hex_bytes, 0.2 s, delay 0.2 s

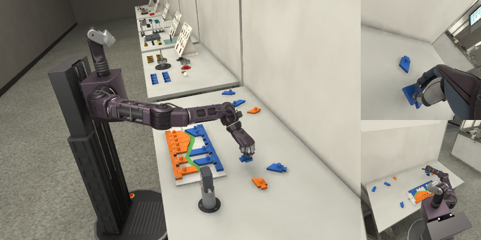R 186 710 955, 0 100 0, 63 0 -77, 8, tips 13 28 104, 20 48 105, 5 49 106, -8 35 48, -17 33 45. Base. Camera 773, -6 47 88, 99 13 0

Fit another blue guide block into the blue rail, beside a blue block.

8067A57958057FF72BFFF800800800800800800800800800800800800800800800800800800
